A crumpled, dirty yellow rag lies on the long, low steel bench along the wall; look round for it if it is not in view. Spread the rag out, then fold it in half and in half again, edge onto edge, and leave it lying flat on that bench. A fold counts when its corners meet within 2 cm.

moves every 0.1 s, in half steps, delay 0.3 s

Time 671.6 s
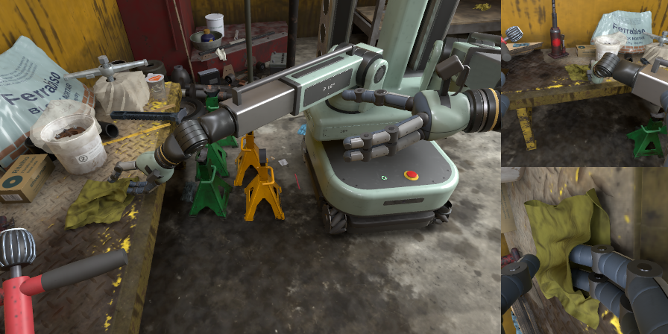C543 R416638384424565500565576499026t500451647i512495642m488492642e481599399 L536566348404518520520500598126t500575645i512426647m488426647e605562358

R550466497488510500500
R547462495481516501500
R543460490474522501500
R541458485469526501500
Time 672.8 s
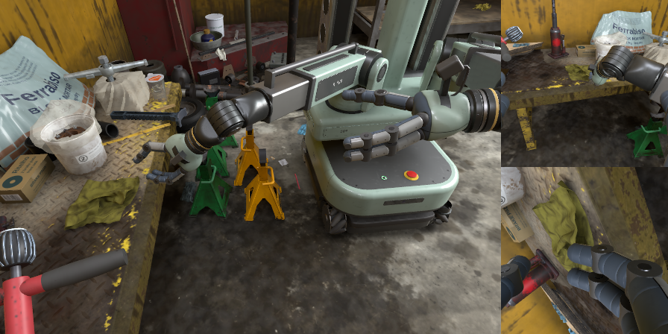C543 R436624380424565500561572465032t500444646i512495642m488492642e500588398 L536566348404518520520500598126t500575645i512426647m488426647e605562358

R497498501445552503500t500517500i500524505m500527505
R496498502424574504500t500516500
R495496504416580504500t500512500
R497496505415582506500t500512500
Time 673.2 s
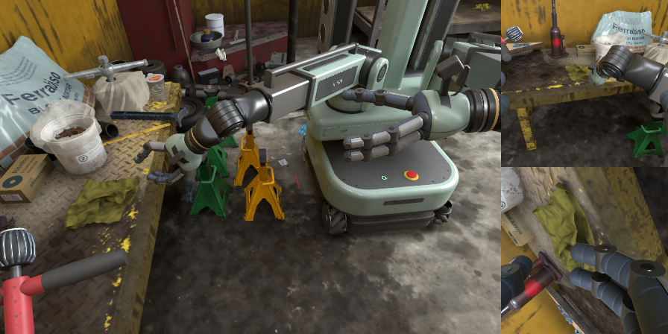C543 R436624380424565501558569456034t500449646i512502644m488498644e500588397 L536566348404518520520500598126t500575645i512426647m488426647e605562358

R498496503414582508500t500512500i500502500m500502500
R498498503413582510500t500512500
R496498502415584511500t500509500
R495498504414584512500t500503499i500497499m500497499
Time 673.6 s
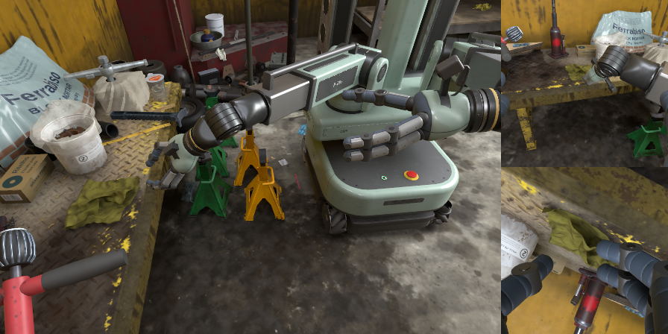C543 R435624381423564505524537410035t500466646i512518647m488519647e499588396 L536566348404518520520500598126t500575645i512426647m488426647e605562358

R496496502414582512500t500505500i500501500m500500499
R497496505415582515500t500504499i500498499m500498499
R497496505414582517500t500508498i500495499m500495499
R497498505414582517500t500501500i500499500m500500501
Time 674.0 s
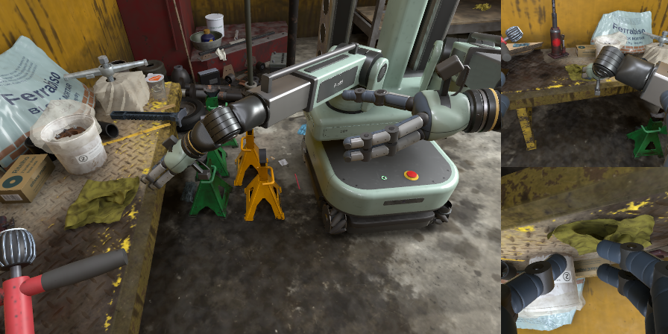C543 R434624381423563511477489403025t500476645i512518646m488518647e498589393 L536566348404518520520500598126t500575645i512426647m488426647e605562358

R495498504414582519500t500500501i500502501m500503501
R496498502414582519500m500504501
R496496502415582522500
R498496503415580522500
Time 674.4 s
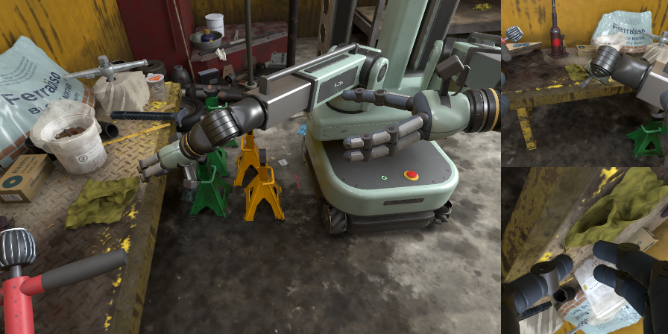C543 R433624382424563516442444441017t500481645i512515646m488516646e497589391 L536566348404518520520500598126t500575645i512426647m488426647e605562358

R497496505416580525500
R497496505415580527500
R495498504417582528500
R496498502417582528500
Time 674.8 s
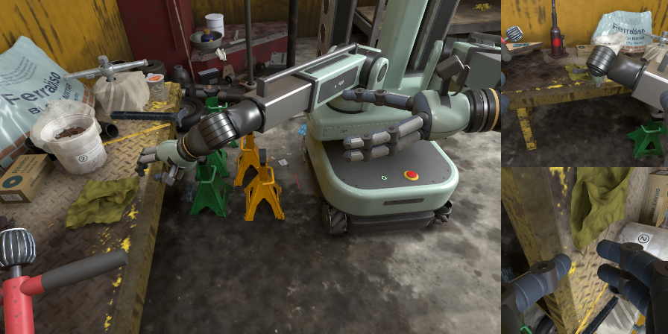C543 R433624383425563520437423505022t500480646i512518647m488519647e496589389 L536566348404518520520500598126t500575645i512426647m488426647e605562358

R494500503421576528500
R481512501444554521500
R466528499470530512500
R454538496
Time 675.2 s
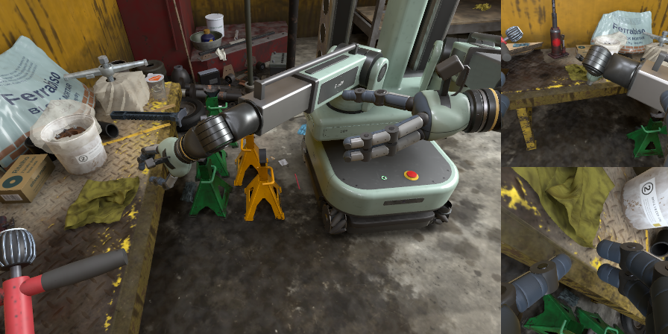C543 R432624384426562525465432565022t500480646i512518647m488519647e494589387 L536566348404518520520500598126t500575645i512426647m488426647e605562358

R452542495
R465528496
hold
hold
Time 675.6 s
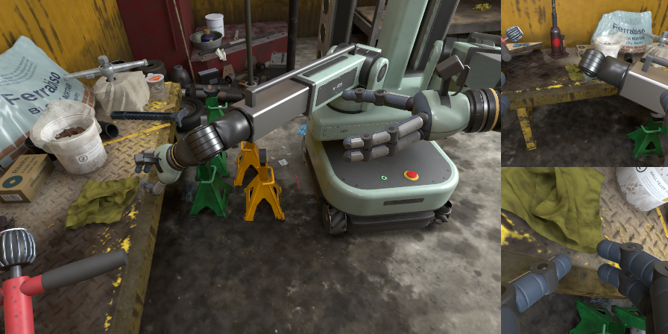C543 R426629384426562528484444581022t500480646i512518647m488519647e490592385 L536566348404518520520500598126t500575645i512426647m488426647e605562358

hold
R500498500
hold
R497502501504500498500
R491506499509502496500
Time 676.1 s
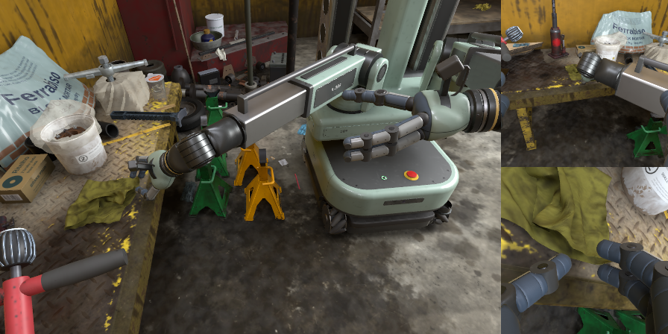C543 R423632383426562527484444581022t500480646i512518647m488519647e486596384 L536566348404518520520500598126t500575645i512426647m488426647e605562358

R487512499516504493500
R483514497518504492500
R480512498516502493500
R478508501508500498500
R475504504503498499500
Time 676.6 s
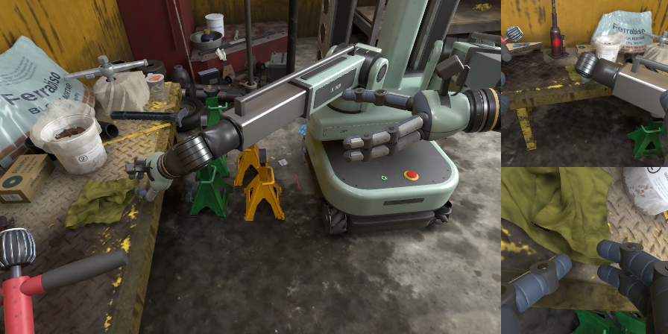C543 R421634383428562531483441579022t500480646i512518647m488519647e483597382 L536566348404518520520500598126t500575645i512426647m488426647e605562358

R474500505497496501500
R472498504496496502500
R474498505496496502500
R479498504497496501500
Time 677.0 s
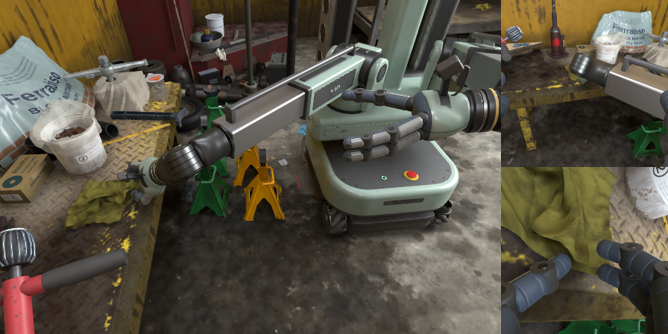C543 R418636383430562535482437575022t500480646i512518647m488519647e479598379 L536566348404518520520500598126t500575645i512426647m488426647e605562358

R486498504
hold
hold
hold
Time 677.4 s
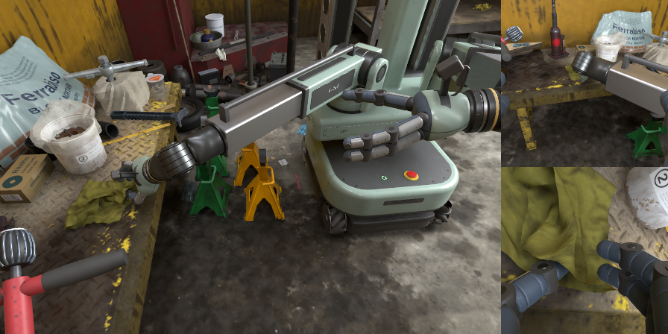C543 R413636384429562532481438576022t500480646i512518647m488519647e475599381 L536566348404518520520500598126t500575645i512426647m488426647e605562358

R502498501488498505500
R501500503475496506500
R502500504466494510500
R501500505463494511500
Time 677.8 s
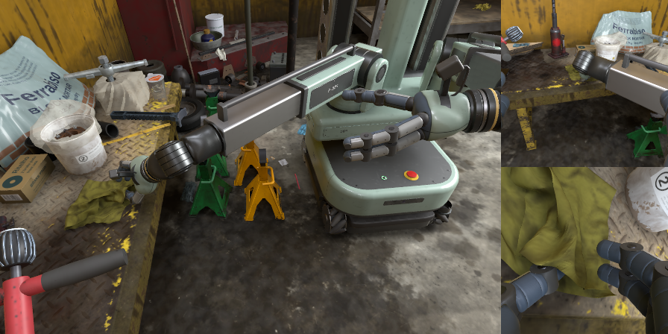C543 R412636384428562532480438576022t500480646i512518647m488519647e475598382 L536566348404518520520500598126t500575645i512426647m488426647e605562358

R501502505462494510500
R501502505462494510500
R501502503464494507500
R501502503463498504500
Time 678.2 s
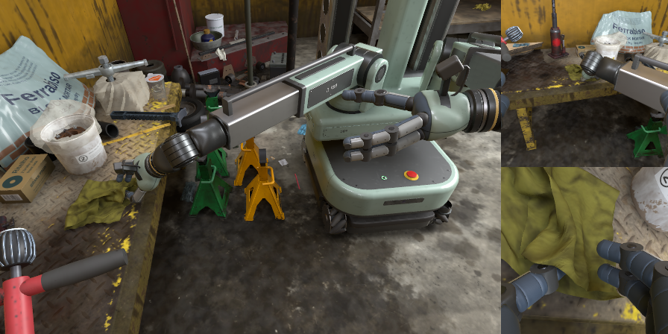C543 R412636384425563520481450585022t500480646i512518647m488519647e477599389 L536566348404518520520500598126t500575645i512426647m488426647e605562358

R500502504465500500500
R501502505463500499500
R501502505466500499500
R501500505466500499500
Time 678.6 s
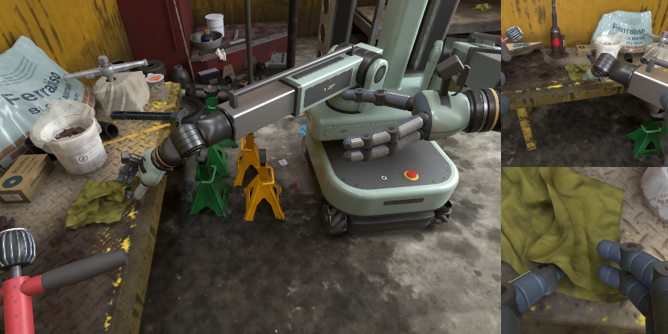C543 R412637385422562504480469593022t500480646i512518647m488519647e480600398 L536566348404518520520500598126t500575645i512426647m488426647e605562358

R502500501477500500500
hold
R500500500496500500500
hold
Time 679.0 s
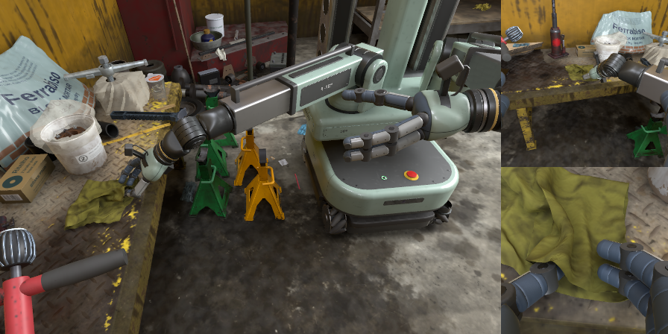C543 R412638385422562492480488597022t500480646i512518647m488519647e480600405 L536566348404518520520500598126t500575645i512426647m488426647e605562358

hold
hold
R500500496498504499500t500489500i500512500m500511500
R501500494496508500500t500477500i500524500m500527499
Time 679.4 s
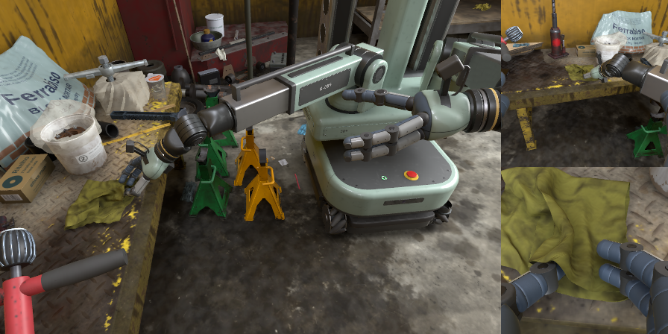C543 R412638385422562488480494598022t500480646i512518647m488520647e480601407 L536566348404518520520500598126t500575645i512426647m488426647e605562358

R501500491496510500500t500469500i500530500m500536499
R500500493496510500500i500524500m500539496
R500500493498510499500i500514499m500530495
R500498493498508499500t500494499m500520495
R501496491498508499500m500501500
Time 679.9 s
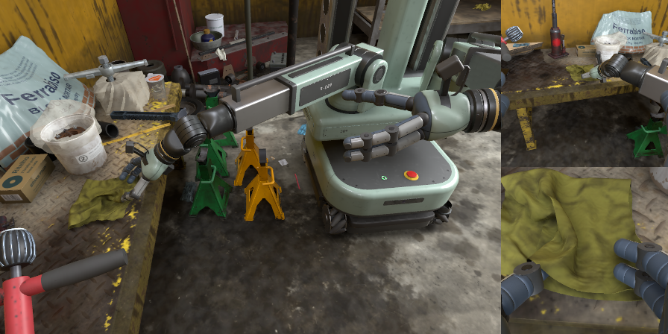C543 R412638384422562490483495598061t500461646i512538647m488539647e480601405 L536566348404518520520500598126t500575645i512426647m488426647e605562358

R501496491497506501500t500499500m500489503
R501496491499506502500m500485504
R501496491499506502500
R501496491498506499500t500503500i500497500m500495502
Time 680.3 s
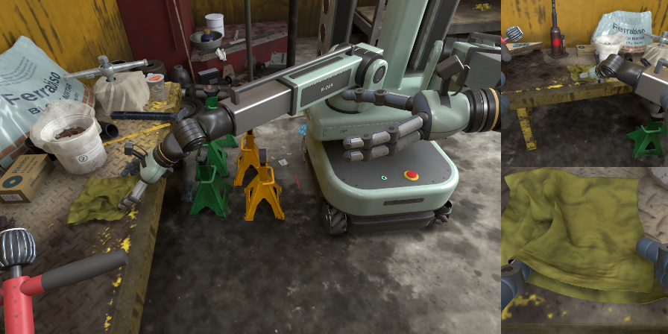C543 R412638383422562493488497599095t500447645i512551647m488567642e480601403 L536566348404518520520500598126t500575645i512426647m488426647e605562358

R501498491t500508500i500493500m500494501
R499498490498504499500t500513500i500489500m500490501
R499498490t500512500m500489501
R499500490497504501500t500506500m500492501
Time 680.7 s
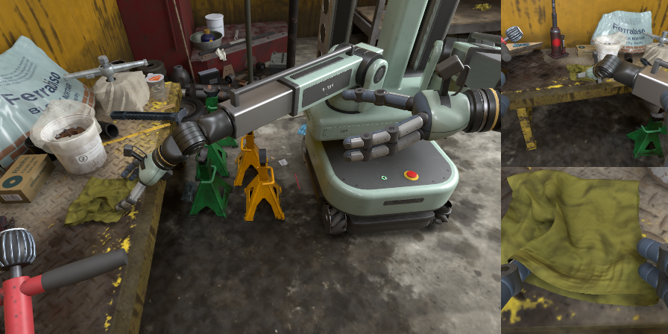C543 R412638382421562495492498600089t500447646i512551646m488555646e480601400 L536566348404518520520500598126t500575645i512426647m488426647e605562358

R501500491t500501500m500495500
R501500491497504501500t500498500
R502500489t500501500i500497500m500493500
R502500489498504499500m500494500
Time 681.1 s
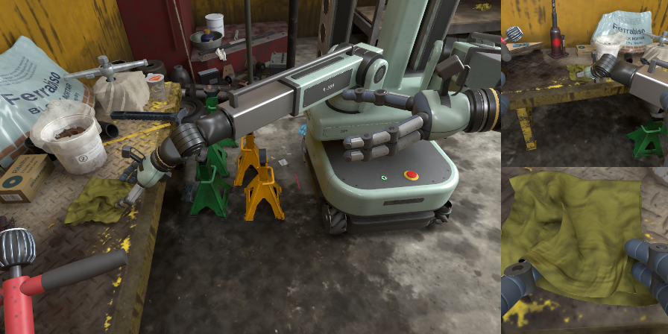C543 R412638380421562497494498600068t500460646i512541646m488549647e479600398 L536566348404518520520500598126t500575645i512426647m488426647e605562358

R501500491t500501500i500498500m500495500
R501500491i500499500
R499500490497502501500i500499500m500496500
R499500490
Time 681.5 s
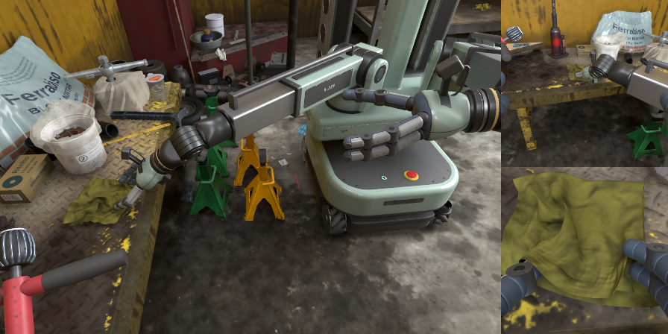C543 R412638379421562498496498600066t500460646i512539646m488546647e479600396 L536566348404518520520500598126t500575645i512426647m488426647e605562358

R501500491497502501500
hold
hold
hold
